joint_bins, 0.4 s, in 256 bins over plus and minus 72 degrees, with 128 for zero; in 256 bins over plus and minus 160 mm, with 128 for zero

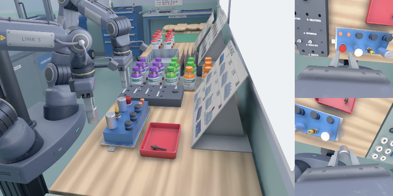R joints 14 15 46 105 -28 77 -160, 377 -135 124, 0 0 -100, 35 -94 0, 33. L joints -23 16 0 101 -20 71 31, 404 128 111, 0 1 -100, 1 -100 -1, 28. Torso joints 456. Base. Camera 720 -724 475, -23 87 -44, 97 23 -7

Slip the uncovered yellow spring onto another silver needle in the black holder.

143 113 119 134 136 123 126 0 114 143 134 118 129 129 148 64 128 128 128 128
